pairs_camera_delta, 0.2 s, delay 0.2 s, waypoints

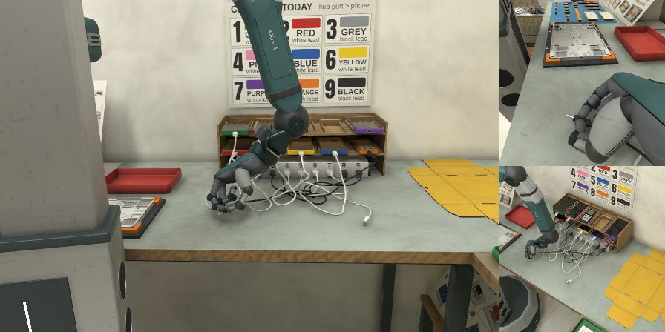R -50 99 845, -16 94 -30, -84 3 54, 0, tips 17 36 106, 19 56 108, 6 45 62. Base. Camera 1178, -3 -96 -29

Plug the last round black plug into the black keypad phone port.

position x=+4 y=-12 z=-1 rotation rx=-4.5 ry=+7.8 rz=-3.5 grip=+1 thumb thumb_x=+2 thumb_y=+9 thumb_z=-5 index index_x=+2 index_y=-10 index_z=-6 middle middle_x=+0 middle_y=-1 middle_z=+1 | base forward=+0 left=+0 turn_left=+0.0
